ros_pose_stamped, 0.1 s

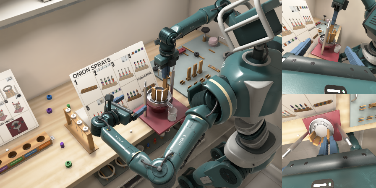R 370 133 208, 3 0 -100, 3 -100 0, 7. L 327 362 203, 25 -95 -21, -97 -25 0, 109. Base. Camera -398 887 1057, 58 -46 -67, -64 -77 -3
right_pose: {position: {x: 0.3703, y: 0.1325, z: 0.2078}, orientation: {x: -1.000, y: -0.014, z: -0.016, w: 0.000}}
right_gripper: {position: 0.0069}
left_pose: {position: {x: 0.3270, y: 0.3622, z: 0.2032}, orientation: {x: 0.614, y: -0.475, z: 0.498, w: 0.386}}
left_gripper: {position: 0.1085}
base: {forward: 0.0000, left: 0.0000, turn_left: 0.000}

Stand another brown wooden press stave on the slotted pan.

right_pose: {position: {x: 0.3701, y: 0.1339, z: 0.1888}, orientation: {x: -1.000, y: -0.015, z: -0.015, w: 0.001}}
right_gripper: {position: 0.0042}
left_pose: {position: {x: 0.3267, y: 0.3626, z: 0.2030}, orientation: {x: 0.614, y: -0.475, z: 0.498, w: 0.386}}
base: {forward: -0.0001, left: 0.0000, turn_left: 0.000}
